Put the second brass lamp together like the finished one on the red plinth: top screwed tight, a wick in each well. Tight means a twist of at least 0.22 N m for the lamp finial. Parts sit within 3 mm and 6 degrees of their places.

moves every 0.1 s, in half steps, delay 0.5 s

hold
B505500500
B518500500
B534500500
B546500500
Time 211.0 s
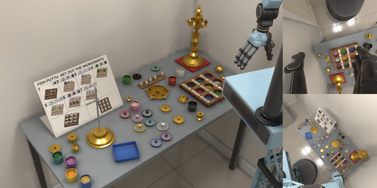C539 R649752631500600501405501468153t500408676i530590678m500590678r470590678e650576585

B550500500
B544500500
B531500500
hold
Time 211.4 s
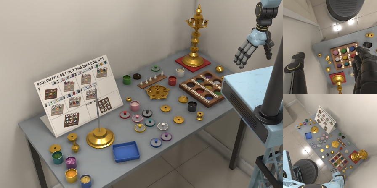C539 R647751637500600501405501468153t500408676i530590678m500590678r470590678e648576591

hold
hold
hold
hold
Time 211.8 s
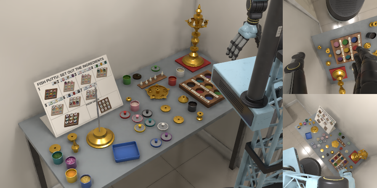C539 R641752654500600500405501468153t500408676i530590678m500590678r470590678e642576608

hold
hold
hold
hold
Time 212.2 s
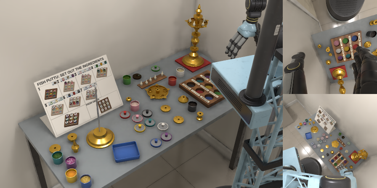C539 R641751654500600501405501468153t500408676i530590678m500590678r470590678e642576609

R477492493500506500500t500502500i500498500m500498500r500498500
R449484487500512500500t500505500i500495500m500495500r500495500
R420476479500518500500t500508500i500492500m500492500r500492500
R404474475500524500500t500510500i500490500m500490500r500490500
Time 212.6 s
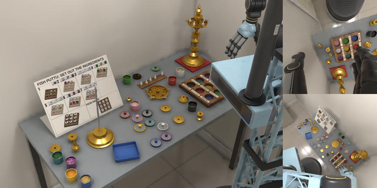C539 R641752654500600501405501468153t500408676i530590678m500590678r470590678e642576609

R399474473498526500500t500510499i500490499m500490499r500490499
R399472473498526500500t500509499i500490499m500490499r500490499
R397474470498526500500t500507500i500490500m500490500r500490500
R397474470500528500500t500506500i500490500m500490500r500490500
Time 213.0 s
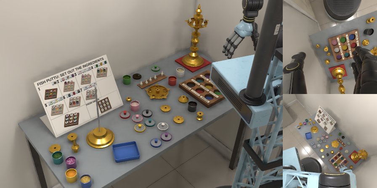C539 R632749652500600501403500475149t500413676i530585679m500585679r470585679e635574607

R397474470500528500500t500507500i500489500m500489500r500489500
R395474470500526500500t500507500i500488500m500488500r500488500e417482457
R397474470498526500500t500508499i500488500m500488500r500488500e417484455
R397474470498526500500t500508499i500489500m500489500r500489500
